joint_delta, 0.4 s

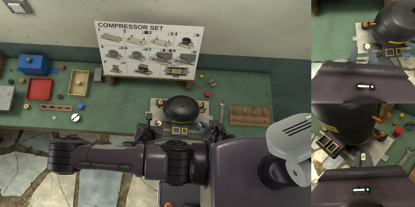R joints 36 24 -117 95 33 -41 -129, 321 75 55, 55 49 -68, 67 -74 1, 13. L joints 21 90 -98 127 24 -29 -113, 291 305 130, 56 -10 -82, -17 -98 0, 32. Torso joints 939. Base. Camera -15 275 1339, 32 2 -95, 5 -100 0

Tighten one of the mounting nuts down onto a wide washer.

R436419504440679387472497 L500499500499499500501500 B500500500
